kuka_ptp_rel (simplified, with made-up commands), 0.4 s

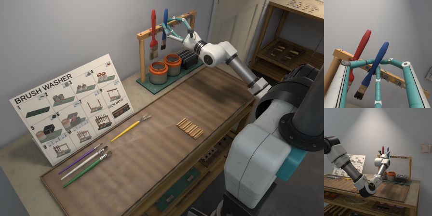R joints 8 37 10 104 -145 15 -84, 720 -398 312, 99 -1 15, 0 -100 -4, 17, tips 0 -19 198, 11 7 198, -11 7 198. Torso joints 382. Base. Camera -30 386 851, 49 -50 -72, -70 -71 2

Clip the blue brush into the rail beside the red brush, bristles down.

PTP_REL {A1 1.02, A2 0.12, A3 -0.76, A4 -1.02, A5 0.01, A6 -0.25, A7 -0.05}
GRIP(2.0)
